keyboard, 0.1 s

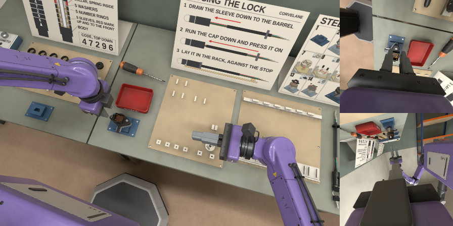R 75 601 163, -94 21 26, -27 0 -96, 0. L -214 651 265, 0 100 0, 27 0 96, 22. Base. Camera 787, 0 93 36, 100 0 0

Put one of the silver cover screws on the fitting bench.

L> f10 x3
